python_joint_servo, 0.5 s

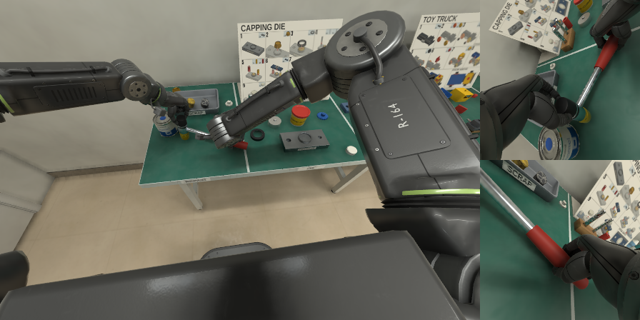R joints 106 10 -128 105 61 -71 127, 505 -28 14, 0 0 -100, 93 -36 0, 0, tips 13 34 103, 19 48 104, 5 46 104, -9 36 47, -18 35 43. L joints 111 40 -121 97 92 -39 8, 578 140 98, 4 13 -99, -68 73 7, 16, tips 13 -20 104, 12 -58 105, 6 -38 53, -8 -36 47, -18 -35 43. Torso joints 588. Base. Camera 124 -8 495, 54 -7 -84, -13 -99 0
right.servo_j([1.851, 0.166, -2.229, 1.839, 1.069, -1.236, 2.213])
right.gripper.move(0.000)
right.move_thumb(0.013, 0.034, 0.103)
right.move_index(0.019, 0.048, 0.104)
right.move_middle(0.005, 0.046, 0.104)
right.move_ring(-0.009, 0.036, 0.047)
right.move_little(-0.018, 0.035, 0.043)
left.servo_j([1.930, 0.702, -2.120, 1.691, 1.608, -0.672, 0.136])
left.gripper.move(0.016)
left.move_thumb(0.013, -0.020, 0.104)
left.move_index(0.012, -0.058, 0.105)
left.move_middle(0.006, -0.038, 0.053)
left.move_ring(-0.008, -0.036, 0.047)
left.move_little(-0.018, -0.035, 0.043)
torso.move(0.588)
base.move(0.000, 0.000, 0.000)

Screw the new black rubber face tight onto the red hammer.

right.servo_j([1.845, 0.165, -2.231, 1.838, 1.064, -1.234, 2.219])
right.move_thumb(0.013, 0.047, 0.098)
right.move_index(0.019, 0.043, 0.103)
right.move_middle(0.005, 0.042, 0.101)
right.move_ring(-0.009, 0.036, 0.046)
left.servo_j([1.747, 0.685, -1.888, 1.449, 2.039, -0.926, -0.767])
left.gripper.move(0.001)
left.move_thumb(0.014, -0.043, 0.097)
left.move_index(0.016, -0.036, 0.097)
left.move_ring(-0.009, -0.035, 0.048)
torso.move(0.591)
